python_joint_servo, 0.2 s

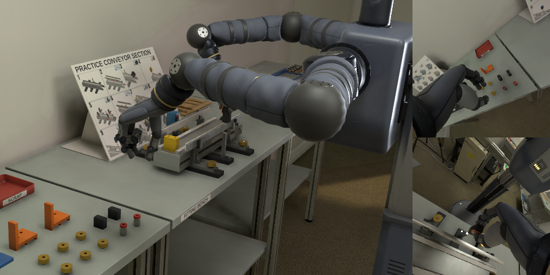R joints 90 27 -96 81 121 -106 -123, 467 -134 177, 0 0 -100, -100 0 0, 18, tips 15 29 124, 23 63 125, 6 63 125, -10 43 56, -22 42 51. L joints 77 107 -77 131 73 -57 36, 391 433 221, 0 0 -100, -100 -9 0, 21, tips 15 -28 125, 24 -65 125, 6 -64 125, -10 -40 66, -21 -39 60. Torso joints 751. Base. Camera -267 1424 684, 43 -84 -33, -88 -48 7
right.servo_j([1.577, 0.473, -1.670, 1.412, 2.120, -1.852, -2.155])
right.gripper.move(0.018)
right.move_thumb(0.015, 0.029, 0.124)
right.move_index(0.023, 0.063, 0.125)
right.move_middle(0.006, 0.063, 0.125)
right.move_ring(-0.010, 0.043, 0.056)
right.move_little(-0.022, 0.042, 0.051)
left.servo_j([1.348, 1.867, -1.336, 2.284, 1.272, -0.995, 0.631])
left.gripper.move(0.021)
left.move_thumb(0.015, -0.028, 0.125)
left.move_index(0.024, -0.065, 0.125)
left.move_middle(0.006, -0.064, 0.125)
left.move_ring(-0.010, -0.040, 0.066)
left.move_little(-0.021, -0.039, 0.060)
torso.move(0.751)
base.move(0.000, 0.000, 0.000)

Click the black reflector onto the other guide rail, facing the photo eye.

right.servo_j([1.550, 0.465, -1.676, 1.410, 2.090, -1.837, -2.170])
right.gripper.move(0.004)
right.move_thumb(0.016, 0.043, 0.121)
right.move_index(0.022, 0.055, 0.123)
right.move_middle(0.006, 0.056, 0.123)
right.move_ring(-0.010, 0.042, 0.056)
right.move_little(-0.021, 0.041, 0.051)
left.servo_j([1.349, 1.869, -1.337, 2.284, 1.273, -0.993, 0.630])
left.move_index(0.023, -0.064, 0.125)
left.move_ring(-0.010, -0.041, 0.066)
